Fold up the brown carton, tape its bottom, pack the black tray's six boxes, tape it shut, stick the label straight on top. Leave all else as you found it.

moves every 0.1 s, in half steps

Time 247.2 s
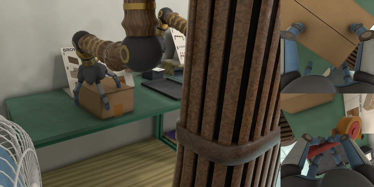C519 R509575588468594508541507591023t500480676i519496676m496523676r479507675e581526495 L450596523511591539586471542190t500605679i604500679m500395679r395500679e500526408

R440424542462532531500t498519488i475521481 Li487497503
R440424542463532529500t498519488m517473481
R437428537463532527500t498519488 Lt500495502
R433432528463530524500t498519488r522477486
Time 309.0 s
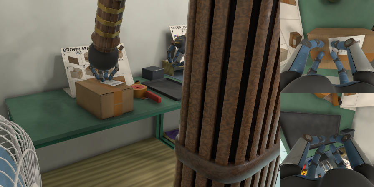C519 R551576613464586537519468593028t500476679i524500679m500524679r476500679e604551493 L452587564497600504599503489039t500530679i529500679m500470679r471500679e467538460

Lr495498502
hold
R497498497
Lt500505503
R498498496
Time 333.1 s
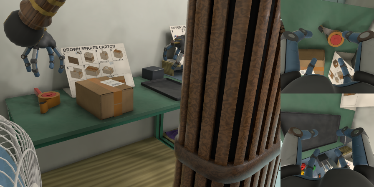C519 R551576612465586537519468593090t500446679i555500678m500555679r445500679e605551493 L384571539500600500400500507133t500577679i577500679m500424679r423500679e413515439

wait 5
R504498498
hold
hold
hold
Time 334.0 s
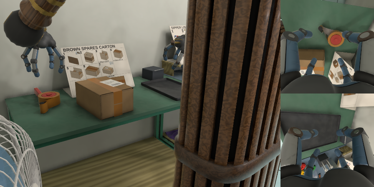C519 R551576612465586537519468593090t500446679i555500678m500555679r445500679e605551493 L384571539500600500400500507133t500577679i577500679m500424679r423500679e413515439

hold
hold
hold
hold
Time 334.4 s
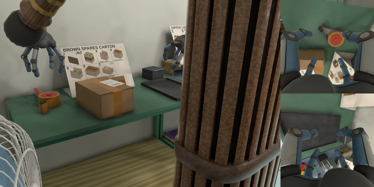C519 R551576612465586537519468593090t500446679i555500678m500555679r445500679e605551493 L384571539500600500400500507133t500577679i577500679m500424679r423500679e413515439

hold
hold
hold
hold
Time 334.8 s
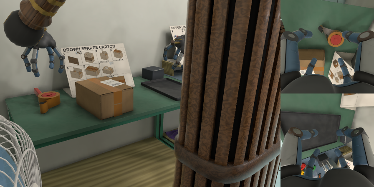C519 R551576612465586537519468593090t500446679i555500678m500555679r445500679e605551493 L384571539500600500400500507133t500577679i577500679m500424679r423500679e413515439

done
